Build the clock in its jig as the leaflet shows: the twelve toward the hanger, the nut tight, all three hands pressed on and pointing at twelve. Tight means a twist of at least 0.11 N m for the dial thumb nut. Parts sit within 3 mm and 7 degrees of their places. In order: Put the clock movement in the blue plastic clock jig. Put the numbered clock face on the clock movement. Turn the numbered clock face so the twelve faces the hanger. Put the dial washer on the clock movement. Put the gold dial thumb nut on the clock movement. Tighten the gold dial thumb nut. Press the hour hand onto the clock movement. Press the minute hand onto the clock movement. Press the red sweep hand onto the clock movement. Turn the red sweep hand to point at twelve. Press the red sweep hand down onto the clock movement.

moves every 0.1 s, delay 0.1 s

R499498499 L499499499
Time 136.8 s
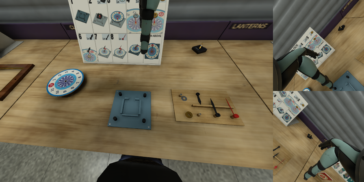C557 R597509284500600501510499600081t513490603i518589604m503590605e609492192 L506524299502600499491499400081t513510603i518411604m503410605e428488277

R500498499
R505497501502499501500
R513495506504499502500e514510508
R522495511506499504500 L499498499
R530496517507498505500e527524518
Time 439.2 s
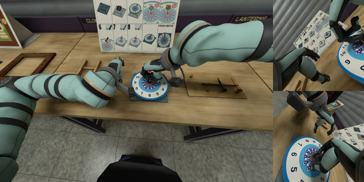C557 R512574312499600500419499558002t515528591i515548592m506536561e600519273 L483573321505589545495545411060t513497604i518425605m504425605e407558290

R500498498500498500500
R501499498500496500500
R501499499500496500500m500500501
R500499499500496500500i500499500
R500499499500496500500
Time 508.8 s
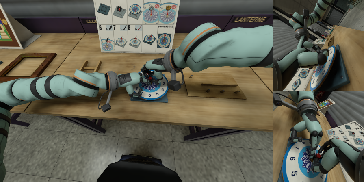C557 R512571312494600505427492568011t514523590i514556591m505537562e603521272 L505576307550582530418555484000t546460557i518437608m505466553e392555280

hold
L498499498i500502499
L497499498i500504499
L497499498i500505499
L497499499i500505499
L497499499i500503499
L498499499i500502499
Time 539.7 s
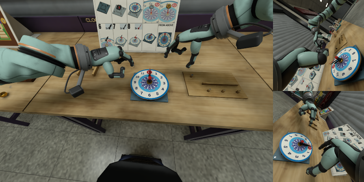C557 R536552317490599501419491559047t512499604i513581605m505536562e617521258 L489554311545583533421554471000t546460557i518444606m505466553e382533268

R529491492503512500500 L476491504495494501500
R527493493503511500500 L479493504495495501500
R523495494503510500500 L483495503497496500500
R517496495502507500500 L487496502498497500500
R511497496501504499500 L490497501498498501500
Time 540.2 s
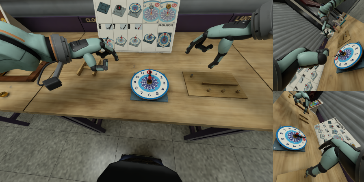C557 R551548314490599510434486574048t513498604i513581605m505536562e625520244 L477551313541586531424551459000t546460557i518444606m505466553e377527257

R505498498
R501499499500501500500 L498499500
R500499499
hold
hold
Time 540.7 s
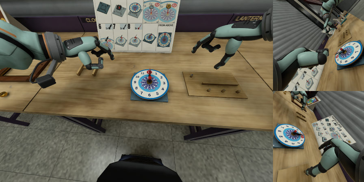C557 R554548313491599511437485576048t513498604i513581605m505536562e626520241 L474550313540587530424549457000t546460557i518444606m505466553e376526255

hold
hold
R499498499
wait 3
Lt501500502i500499500m500500501
Lt506502514i500491501m500502510
Lt500517536i500479501m500492534
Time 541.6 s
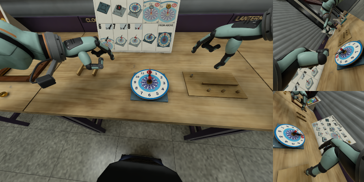C557 R554548313491599511437485576048t513498604i513581605m505536562e626520241 L474550313540587530424549457000t547460558i518443606m505466554e376526255

Lt477540544i500475499m499465547
Lt465544532i500477497m500445538
Lt467534512m499453518
Lm499476503
Lt492507498m499490499
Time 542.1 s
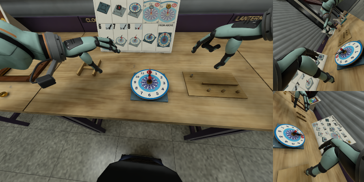C557 R554548313491599511437485576048t513498604i513581605m505536562e626520241 L474550313540587530424549457080t518506605i518412604m504416606e376526255

Lm500496499
hold
hold
hold
hold
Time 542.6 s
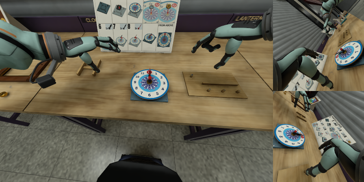C557 R554548313491599511437485576048t513498604i513581605m505536562e626520241 L474550313540587530424549457081t513511603i518411604m504411605e376526255

hold
hold
hold
hold
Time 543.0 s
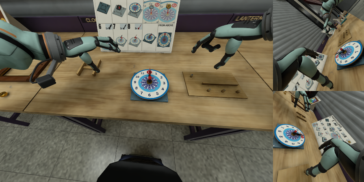C557 R554548313491599511437485576048t513498604i513581605m505536562e626520241 L474550313540587530424549457081t513511603i518411604m504411605e376526255

hold
hold
hold
hold
hold
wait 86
done
